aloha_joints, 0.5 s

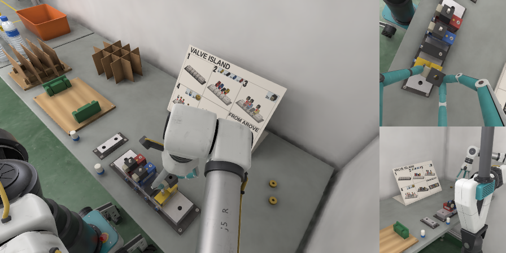R joints 76 98 -60 127 -72 85 -144, 342 -315 149, 12 25 -96, 99 -11 10, 29, tips 0 -49 200, 6 3 200, -6 3 200. Torso joints 304. Base. Camera 134 -532 696, 51 42 -75, 65 -76 2
[1.329, 1.710, -1.042, 2.221, -1.257, 1.486, -2.510, 0.16, 0.000, -0.049, 0.200, 0.006, 0.003, 0.200, -0.006, 0.003, 0.200, 0.304, 0.000, 0.000, 0.000]

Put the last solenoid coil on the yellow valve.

[1.371, 1.768, -1.113, 2.293, -1.232, 1.461, -2.580, 0.08, 0.000, -0.036, 0.199, 0.001, -0.006, 0.197, -0.002, -0.006, 0.197, 0.304, 0.000, 0.000, 0.000]
